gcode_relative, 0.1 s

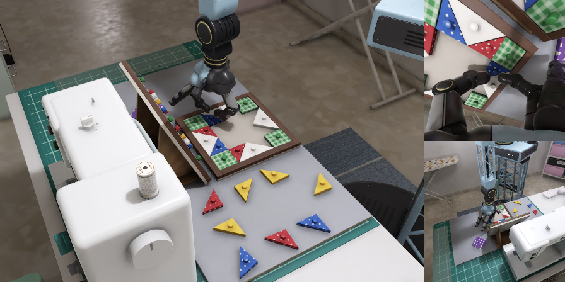R 544 226 59, 8 0 -100, 100 1 8, 14, tips 0 -21 158, 30 114 166, 0 16 160, -30 114 166. Camera 7 1019 863, 41 -60 -69, -84 -55 -2

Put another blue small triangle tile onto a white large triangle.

G91 G1 X-19.7 Y0.4 Z2.9 A0.0 B-0.1 C4.4 S21.7
M100 (index) 0.0 1.4 -0.9
M100 (ring) 0.0 1.2 -1.8
